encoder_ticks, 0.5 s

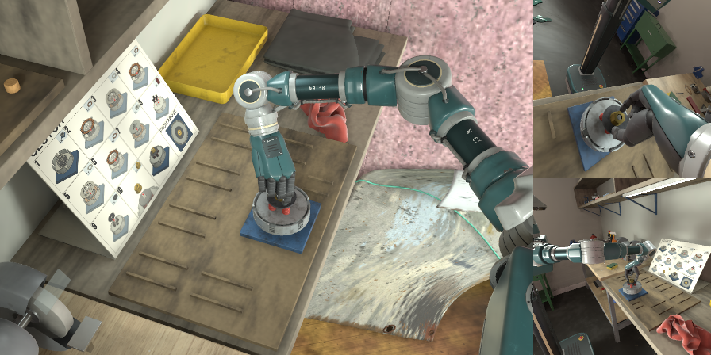R joints 97 51 -110 63 -48 99 58, 522 -320 111, -1 0 -100, -65 76 1, 20, tips 14 22 124, 15 71 126, 7 44 74, -10 41 65, -22 40 58. Torso joints 710. Base. Camera 246 503 1084, 24 -64 -73, -94 -35 0
3146,2632,791,2761,1506,3170,2710,20,14,22,124,15,71,126,7,44,74,-10,41,65,-22,40,58,710,0,0,2048

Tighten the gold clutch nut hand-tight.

3147,2641,793,2767,1514,3155,2740,13,15,26,125,15,63,125,6,44,74,-10,40,66,-21,39,60,710,0,0,2048
